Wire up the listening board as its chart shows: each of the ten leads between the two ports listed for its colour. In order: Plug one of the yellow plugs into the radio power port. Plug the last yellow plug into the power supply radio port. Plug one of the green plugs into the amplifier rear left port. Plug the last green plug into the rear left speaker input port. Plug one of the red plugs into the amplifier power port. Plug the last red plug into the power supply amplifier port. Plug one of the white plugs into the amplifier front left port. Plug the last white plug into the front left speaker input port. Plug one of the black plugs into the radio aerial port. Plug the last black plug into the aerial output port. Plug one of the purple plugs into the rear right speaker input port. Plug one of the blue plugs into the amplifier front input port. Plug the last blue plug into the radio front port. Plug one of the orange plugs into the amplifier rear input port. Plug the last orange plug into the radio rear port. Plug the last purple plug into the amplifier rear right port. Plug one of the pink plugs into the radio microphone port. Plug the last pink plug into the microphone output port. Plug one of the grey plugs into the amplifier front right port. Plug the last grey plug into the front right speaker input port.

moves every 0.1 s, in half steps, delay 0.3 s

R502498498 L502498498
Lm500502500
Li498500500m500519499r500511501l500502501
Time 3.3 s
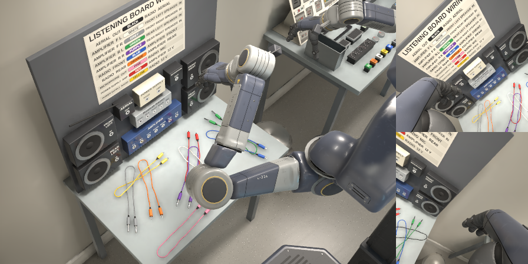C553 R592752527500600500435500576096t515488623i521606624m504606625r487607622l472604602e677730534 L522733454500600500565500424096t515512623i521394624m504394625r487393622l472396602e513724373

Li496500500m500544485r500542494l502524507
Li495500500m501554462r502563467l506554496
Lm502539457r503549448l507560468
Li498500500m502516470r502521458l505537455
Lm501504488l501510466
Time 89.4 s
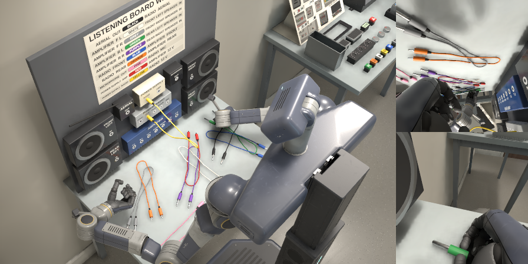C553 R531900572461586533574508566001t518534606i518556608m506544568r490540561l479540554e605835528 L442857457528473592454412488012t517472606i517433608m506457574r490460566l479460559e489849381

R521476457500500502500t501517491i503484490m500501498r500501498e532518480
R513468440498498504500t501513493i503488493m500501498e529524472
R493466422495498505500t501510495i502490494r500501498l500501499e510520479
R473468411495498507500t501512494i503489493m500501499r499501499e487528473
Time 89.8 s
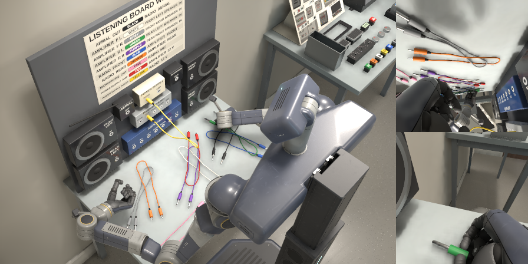C553 R533899569461586533574508567001t518534607i518556608m506544564r490541558l479540552e608836527 L442857457528473592454412489012t517472606i517433608m506457574r490460566l479460559e489849381

R457472408495496507500t501514493i503487492r499502499e470536467
R451474411495496507500t501515491i500485490e456532471
R447476414493498507500t503514492i498486491e448532466
R446478416493498507500t503509495i501490494e443528464
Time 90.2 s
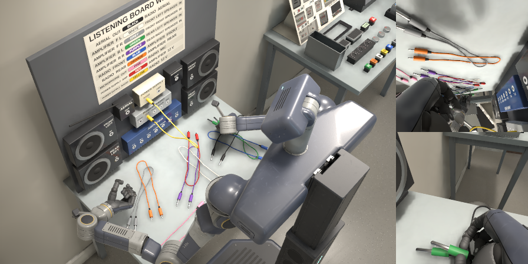C553 R532892553457585530573513567001t518534607i522556609m506545562r490542556l478542551e611841522 L442857457528473592454412488012t517472606i517433608m506457574r490460566l479460559e489849381

R444480416495496507500i502491494e439526461
R442480416495496507500e438524457
R441478414495496507500i502490493e438520451
R443478414495496507500i502491494e436512457
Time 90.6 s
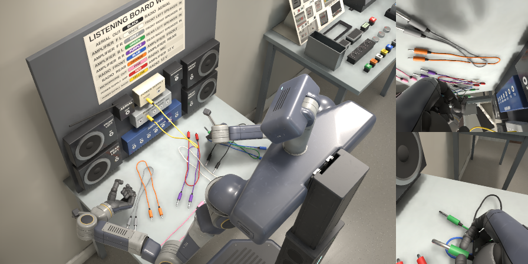C553 R519886531452584524570521568001t517534607i519556609m506545562r490543556l478542551e597850512 L442857457528473592454412488012t517472606i517433608m506457574r490460566l479460559e489849381

R444478416493496507500e437508459
R444478418493496509500e438504455
R442478418495496509500t502510495i502490494e438500451
R438478419495496507500t502512494i502488492e434494452
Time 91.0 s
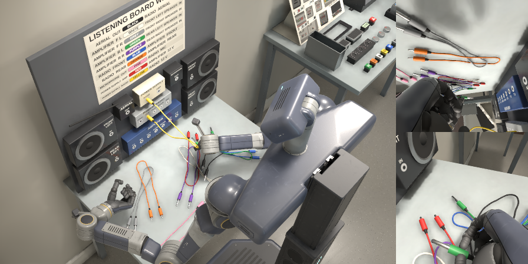C553 R506881512448583519567526569002t518534607i519556609m506545562r490543556l478542551e583853502 L442857457528473592454412488012t517472606i517433608m506457574r490460566l479460559e489849381

R431478426493496507500t502509496i501491494
R422478441493496509500e430474472
R417484482493496509500t502510495i500490493e439472479
R416490520493496507500t502511494i501488492
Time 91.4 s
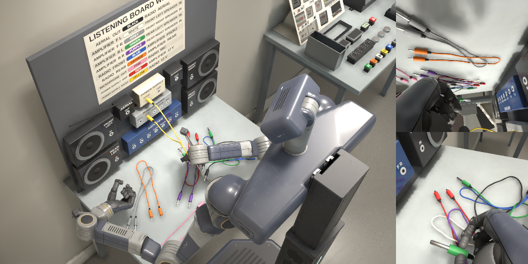C553 R494877497444582515565532569002t518534607i521556609m506545562r490543556l478542551e572852494 L442857457528473592454412488012t517472606i517433608m506457574r490460566l479460559e489849381

R422496552493496507500t503513493i502487491
R429502567495496507500t503515491i503486490
R441506563t503517490i504484489
R456506550t503518489i504483488
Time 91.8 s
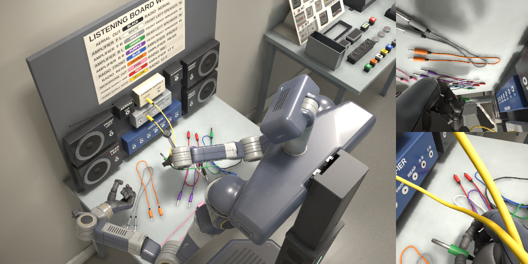C553 R473874492439579509561539569002t518534607i518556609m506545562r490543556l478542551e556844491 L442857456528473592454412488012t517472606i517433608m506457574r490460566l479460559e489849381

R477502527
hold
R502498504t503517491i504484489
Rt502512493i502488492
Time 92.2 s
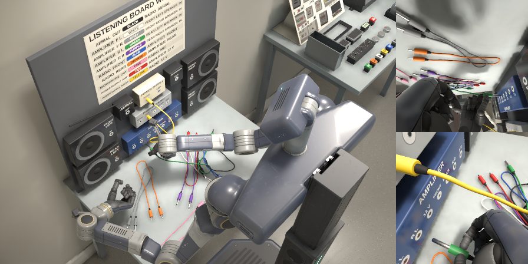C553 R461875503438578507559541569002t518534607i518556609m506545562r490543556l478542551e552839492 L442857457528473592454412489012t517472606i517433608m506457574r490460566l479460559e489849381

Rt502509496i502491495
Ri500491494
Ri498490493
R504498500i500491494
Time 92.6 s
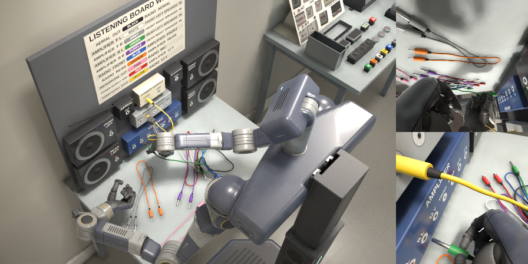C553 R460876505438578507559542569001t518534607i520556609m506545562r490543556l478542551e551839493 L442857456528473592454412488012t517472606i517433608m506457574r490460566l479460559e489849381

hold
hold
hold
hold
